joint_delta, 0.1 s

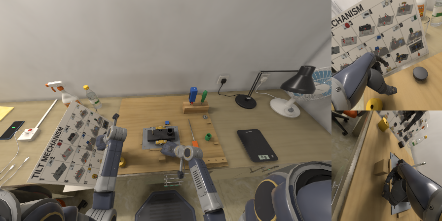R joints 32 -15 -38 95 25 -55 -80, 380 -42 22, 27 -5 -96, 37 93 5, 0, tips 17 35 106, 19 55 108, 7 44 68, -10 41 61, -21 40 55. L joints 6 5 -12 97 -38 -91 97, 441 299 104, 26 0 -97, 1 -100 0, 55, tips 16 1 124, 15 -95 126, 6 -43 74, -10 -40 66, -21 -39 60. Torso joints 671. Base. Head -4 50. Camera 109 -5 758, 64 -5 -77, -7 -100 0

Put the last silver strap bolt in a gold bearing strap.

R499513493502506479512501t500503499i500497499m500500501r500499500l501500501 L500500500500500500500501t500500500i500500500m500499499r500500500l500500500 B500500500
